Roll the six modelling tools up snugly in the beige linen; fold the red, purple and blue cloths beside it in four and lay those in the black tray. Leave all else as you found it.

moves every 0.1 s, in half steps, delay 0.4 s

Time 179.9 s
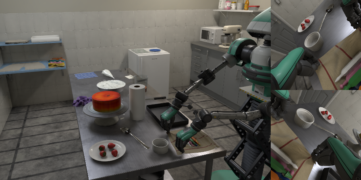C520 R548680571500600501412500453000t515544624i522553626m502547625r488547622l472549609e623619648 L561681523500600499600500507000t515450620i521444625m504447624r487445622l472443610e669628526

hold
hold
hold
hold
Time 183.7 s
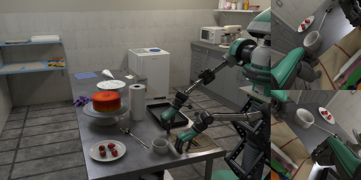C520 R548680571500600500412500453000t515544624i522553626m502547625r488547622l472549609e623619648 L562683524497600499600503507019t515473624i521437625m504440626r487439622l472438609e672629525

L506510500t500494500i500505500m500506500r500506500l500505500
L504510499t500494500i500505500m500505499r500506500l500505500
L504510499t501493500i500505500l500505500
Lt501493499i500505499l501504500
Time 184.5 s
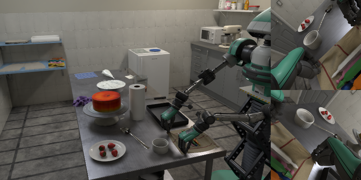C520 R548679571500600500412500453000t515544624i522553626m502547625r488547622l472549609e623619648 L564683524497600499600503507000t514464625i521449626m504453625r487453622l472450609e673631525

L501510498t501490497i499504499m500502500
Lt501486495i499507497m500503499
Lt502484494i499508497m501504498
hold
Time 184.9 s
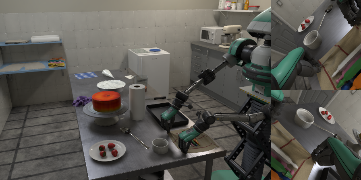C520 R548679571500600500412500453000t515544624i522553626m502547625r488547622l472549609e623619648 L564683524497600499600503507000t515462626i521449626m504453625r487453622l473451609e673631525

hold
hold
Lt502476491i498512495m500506497
Lt504466484i498518492m500508495
Lt505463481i498520490m501509494
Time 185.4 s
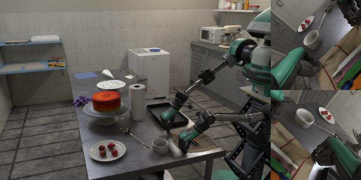C520 R548680571500600500412500453000t515544624i522553626m502547625r488547622l472549609e623619648 L564683524497600499600503507000t515462625i521449626m505453625r487453622l473451609e673631525

Li499521490m502509495
hold
hold
hold
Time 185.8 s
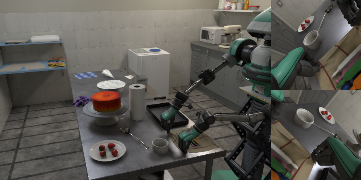C520 R548680571500600500412500453000t515544624i522553626m502547625r488547622l472549609e623619648 L564683524497600499600503507000t514460625i520449626m503455624r487453622l473451609e673631525

L503500499
L503494499
L500488500
L500484500
Lt506475486
Lm501504498
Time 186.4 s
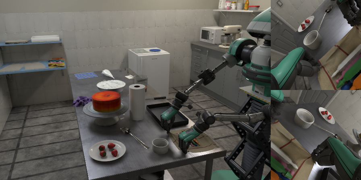C520 R548680571500600500412500453000t515544624i522553626m502547625r488547622l472549609e623619648 L564683524497600499600503507000t515459625i521448626m504457623r487453622l473451609e674631525

hold
hold
Lt501506502i499501499m500492502r500496500l500496500
hold
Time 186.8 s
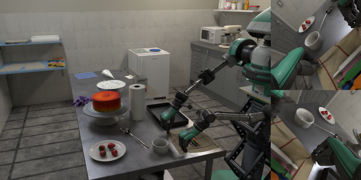C520 R548680571500600501412500453000t515544624i522553626m502547625r488547622l472549609e623619648 L564681524497600499600503507000t513450621i521450625m504458623r487453622l473451609e674631524

L500498500t501501501i499506498m500494502
Lt504479489i498519492m500501499
Lt504478488i497521491
Lt503486493i499517493m500499500
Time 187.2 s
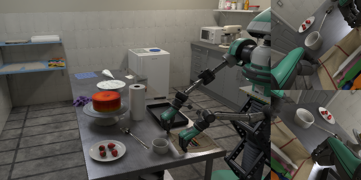C520 R548680571500600501412500453000t515544624i522553626m502547625r488547622l472549609e623619648 L564681524497600499600503507000t515450622i522446626m504457622r487451622l473449609e674631524

Lm500499501
Lt503485492i497516493
Lt503483491i497517492m500501500
Lt503484492i497517493
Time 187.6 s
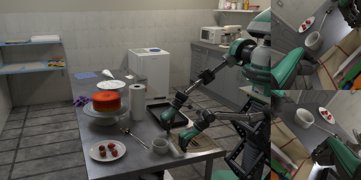C520 R548680571500600501412500453000t515544624i522553626m502547625r488547622l472549609e623619648 L564681524497600499600503507000t515449621i522446627m504456622r487449622l473447609e674631524

Lt503484491
hold
Lt503486493i499518493m500499501
hold
Lt503487493i498517493
Lt502489495i495513495
Li495512495
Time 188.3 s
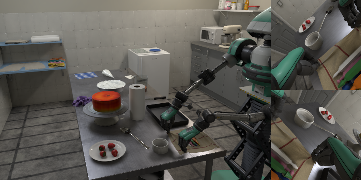C520 R548680571500600501412500453000t515544624i522553626m502547625r488547622l472549609e623619648 L564681524497600499600503507000t515449621i522446627m504456622r487449622l473447609e674631524

hold
Lt502493497i498512495m500498501
Lt502492496i498513495
Lt503490495i498514494m500499501
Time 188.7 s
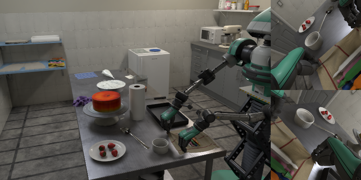C520 R548680571500600501412500453000t515544624i522553626m502547625r488547622l472549609e623619648 L564681524497600499600503507000t514448621i522447627m504456622r487449622l473447609e674631524

Lt503486493i497516493
Lt503486493m501500500
hold
Lt504484491i498518492m500501500
Lt504481489i498521491m500501500
hold
Lt504483491i498520492
